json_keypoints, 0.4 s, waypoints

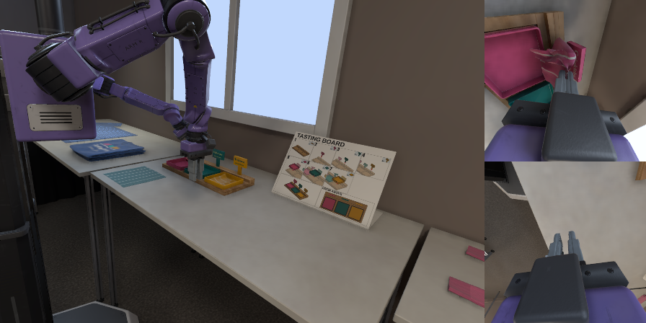R 412 -162 153, 0 0 -100, 96 29 0, 15. L 609 357 124, 59 2 -81, 81 3 59, 3. Base. Camera 87 -959 473, 51 81 -29, 85 -51 8
{"right": {"points": [412.3, -162.7, 272.6, 395.5, -167.5, 152.6, 429.0, -157.2, 152.7]}, "left": {"points": [538.3, 354.2, 221.1, 618.1, 357.3, 130.9, 599.5, 356.6, 117.3]}, "base": [0.0, 0.0, 0.000]}

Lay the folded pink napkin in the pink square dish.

{"right": {"points": [412.2, -162.8, 272.6, 395.4, -167.6, 152.6, 429.0, -157.3, 152.7]}, "left": {"points": [496.3, 322.1, 195.9, 551.6, 339.2, 90.1, 531.4, 333.0, 81.1]}}
